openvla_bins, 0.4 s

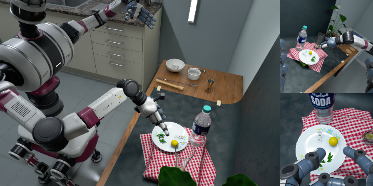R 105 117 906, 66 59 47, -4 65 -76, 28, tips 0 -10 145, 23 104 128, 0 36 147, -23 -22 97. L 2 -378 1049, 29 77 -58, -89 -2 -46, 126, tips 0 76 145, 23 -74 147, 0 -74 147, -23 -74 147. Camera 900, 1 -75 -67

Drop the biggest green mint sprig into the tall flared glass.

116 147 187 125 131 144 57 128 128 128 128 128 128 128 128 128 128 128 128 128 128 128 128 128 128 255 128 128 128 128 128 128 128 128 128 128 128 128
